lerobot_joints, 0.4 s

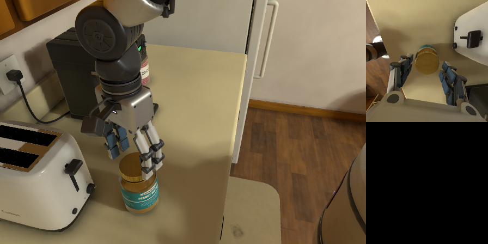R joints -46 44 90 0 46 113, 400 384 149, 0 0 -100, 92 39 0, 78. Torso joints 205. Camera 41 484 533, 67 -39 -64, -51 -86 0
{"j1.pos": -46.1, "j2.pos": 44.3, "j3.pos": 89.7, "j4.pos": -0.1, "j5.pos": 46.0, "j6.pos": 113.1, "grip.pos": 65, "t1.pos": 205.0}

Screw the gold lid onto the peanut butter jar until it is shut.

{"j1.pos": -46.1, "j2.pos": 44.1, "j3.pos": 89.6, "j4.pos": -0.1, "j5.pos": 46.4, "j6.pos": 113.1, "grip.pos": 40, "t1.pos": 205.0}
